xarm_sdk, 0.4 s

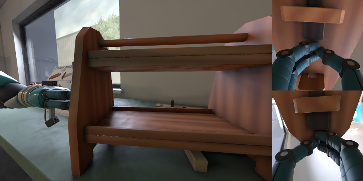R 422 -169 253, -14 99 -1, -99 -14 0, 0, tips 0 -5 144, 12 4 146, -12 5 146. L 372 193 117, 14 -99 0, 99 14 0, 0, tips 0 5 144, 12 -4 146, -12 -3 146. Base. Head 14 6. Camera 177 23 158, 96 25 -10, 25 -97 0
right.set_servo_cartesian([421.8, -168.9, 252.8, 152.3, 89.6, -109.8])
right.set_gripper_position(0)
right.move_thumb(0.0, -5.2, 144.5)
right.move_index(11.5, 4.2, 146.1)
right.move_middle(-11.5, 5.1, 145.7)
left.set_servo_cartesian([372.4, 192.9, 116.9, 60.6, 89.9, -21.6])
left.set_gripper_position(0)
left.move_thumb(0.0, 4.8, 144.4)
left.move_index(11.5, -4.1, 145.6)
left.move_middle(-11.5, -3.1, 146.2)
base.move(0.0, 0.0, 0.0)
head.move(14.4, 5.7)

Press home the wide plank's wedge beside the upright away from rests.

right.set_servo_cartesian([421.6, -168.8, 245.8, 160.8, 89.5, -101.3])
right.set_gripper_position(2)
right.move_thumb(0.0, 6.3, 139.0)
right.move_index(11.5, -5.4, 142.0)
right.move_middle(-11.5, -4.2, 141.9)
left.set_servo_cartesian([372.1, 193.7, 110.6, 103.4, 89.8, 21.3])
left.move_thumb(0.0, -6.7, 138.6)
left.move_index(11.5, 3.3, 142.2)
left.move_middle(-11.5, 5.3, 142.0)
